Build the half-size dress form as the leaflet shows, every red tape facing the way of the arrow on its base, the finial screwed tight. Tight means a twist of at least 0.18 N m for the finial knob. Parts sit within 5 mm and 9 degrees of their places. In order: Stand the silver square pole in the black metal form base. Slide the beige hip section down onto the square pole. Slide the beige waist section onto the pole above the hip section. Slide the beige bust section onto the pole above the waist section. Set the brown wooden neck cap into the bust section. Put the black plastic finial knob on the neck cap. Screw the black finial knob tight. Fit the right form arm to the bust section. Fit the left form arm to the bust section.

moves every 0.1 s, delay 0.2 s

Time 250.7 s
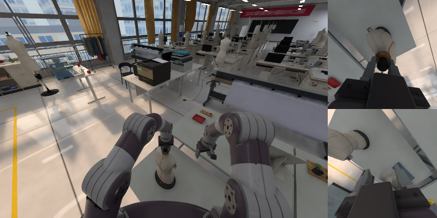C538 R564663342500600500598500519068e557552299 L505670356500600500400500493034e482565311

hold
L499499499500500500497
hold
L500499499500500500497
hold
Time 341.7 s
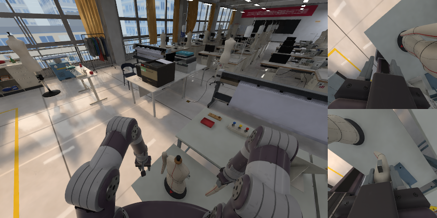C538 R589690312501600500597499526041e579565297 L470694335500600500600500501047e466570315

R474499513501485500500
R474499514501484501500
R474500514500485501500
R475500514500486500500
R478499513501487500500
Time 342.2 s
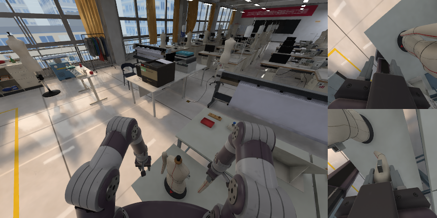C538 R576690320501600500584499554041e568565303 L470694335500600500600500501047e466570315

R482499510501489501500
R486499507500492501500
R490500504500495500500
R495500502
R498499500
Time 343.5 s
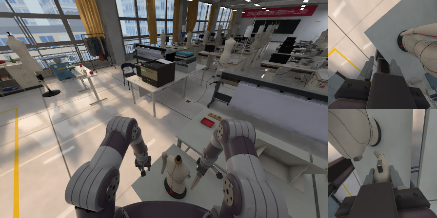C538 R563690327501600500569499572041e559566307 L470694335500600500600500501047e466570314

R496499495500499500500
R492500491
R487500487
R484499484e489499492 Le500500501
R483499483499500499500
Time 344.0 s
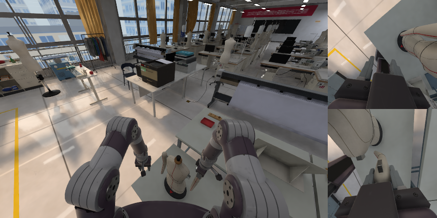C538 R561691325501600500568499573041e558566307 L470694335500600500600500501047e466570314

R483500483498500499500
R482501487
R483503493499500500500
R489504498
R494503501
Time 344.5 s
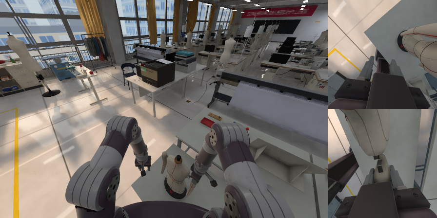C538 R552691317502600499568499573041e551565303 L470694335500600500600500501047e466570315

hold
hold
hold
hold
hold
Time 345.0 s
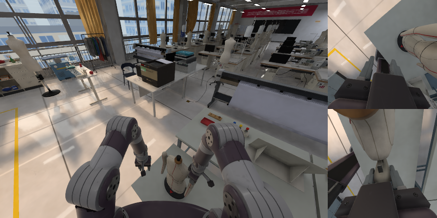C538 R550692318502600498568500573041e549566303 L470694335500600500600500501047e466570315

R500501499
R500502499
R500503499
R500503499
R500503498
R500503499
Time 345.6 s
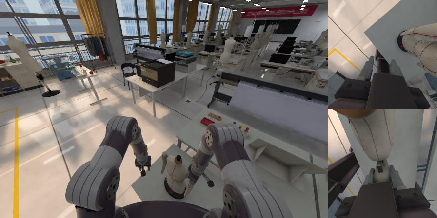C538 R550693318502600498568500573041e549567304 L470694335500600500600500501047e466570315

R500503499
R500503498
R500503498
R500503499
R500503499
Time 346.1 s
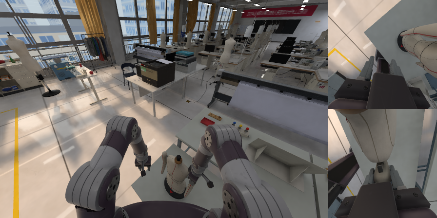C538 R550695318502600498568500573041e549570305 L470694335500600500600500501047e466570315

R500503499
R500504499
R500504499
R500503499
R500502498
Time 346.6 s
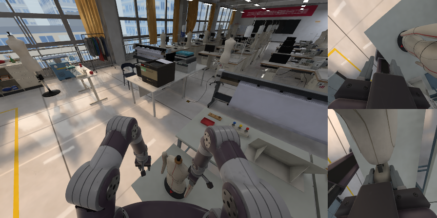C538 R550698318502600498568500573041e549572305 L470694335500600500600500501047e466570315

R500503498
R500503499
R500503499
R500499499
hold
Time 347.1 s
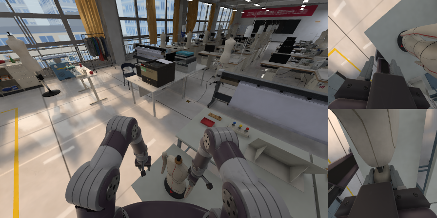C538 R550700318502600498568500573041e549574306 L470694335500600500600500501047e466570315

hold
hold
hold
hold
hold
hold
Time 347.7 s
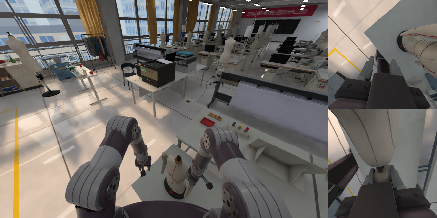C538 R550700318502600498568500573041e549574306 L470694335500600500600500501047e466569315

R501500498
R501500498501500501500
R501500498
R501500498
R501500498
R501500498501500500500
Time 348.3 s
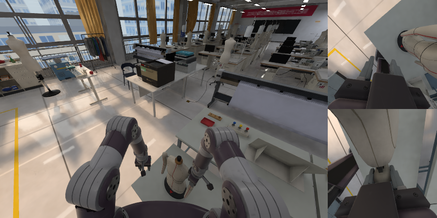C538 R550700317501600499568500573041e550574306 L470694335500600500600500501047e466570315

R500500498
hold
hold
R500499499500500500514
R500500498500500500504
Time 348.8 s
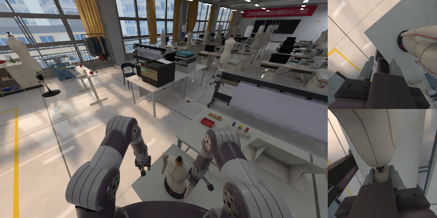C538 R551700317501600500568499573041e550574305 L470694335500600500600500501047e466570315

R500500498500500500522
hold
hold
hold
hold
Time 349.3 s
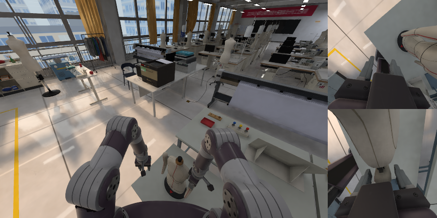C538 R551700317501600500569499573065e550574305 L470694335500600500600500501047e466570315

hold
R500494499 L497499498500501500500
R500488499500500500505 L494498497500502500503
R500481499 L489497496500504500500
R500475498 L485497495500506500505
R501470498 L481497494500507500500
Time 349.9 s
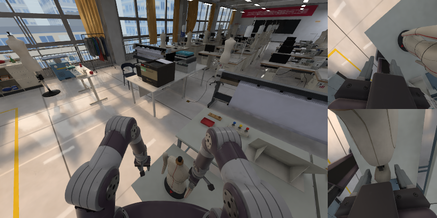C538 R551698316501600500568499573070e550572305 L469693334500600500600500499048e465569314

R503468498 L478496493500508500504
R509470497500502500500 L476496492500509500500
R517474496500504501504 L475496491500509501503
R528478496499505501500 L475496492500509501500
R538482497499506500500 L475496492500510501504
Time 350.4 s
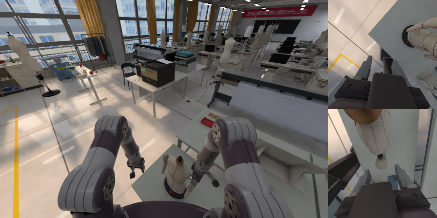C538 R553682316501600500569499572070e552557300 L458692332501600500599499485057e457567313

R541490498500507500500 L475496493500510501500
R539496500500508500500 L475496493500509500504
R539498503499509499500 L474495492500509500500
R538499504499509499500 L474495492500509501503
R538499506500509499500 L475496492500509501500
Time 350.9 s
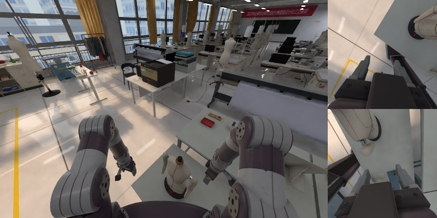C538 R571675316499600500577501563074e564551294 L444690328501600500595499467068e446565311

R537500507500509498500 L476496493500509501500
R532500506500508498500 L480496494500507501500
R527499506500507499500 L484497494500506501504
R520499505500505499500 L488498496500505500500
R513500503500503499500 L491498497500503500500
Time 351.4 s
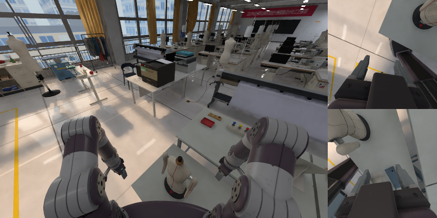C538 R591675319499600500587501550074e575554294 L431688325500600500588500452071e438563307

R506499501
L498499498
hold
hold
hold
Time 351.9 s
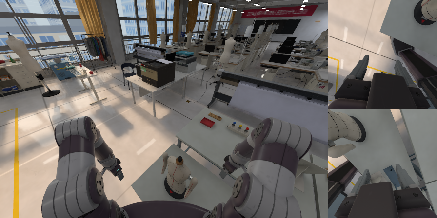C538 R597675321500600500589500545074e578556295 L427687323500600500585500448075e435563306

hold
hold
hold
L500499499
hold
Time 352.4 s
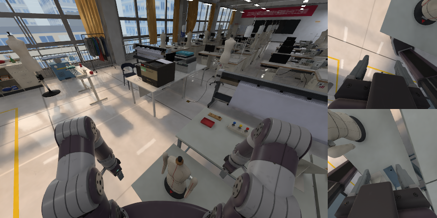C538 R597675321500600500589500545074e578556295 L427687323500600500585500448075e435563306

hold
hold
hold
hold
hold
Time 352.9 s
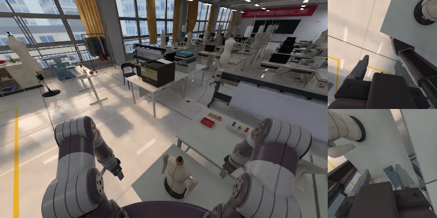C538 R597675321500600500589500545074e578556295 L427687324500600500585500448075e435563306

done
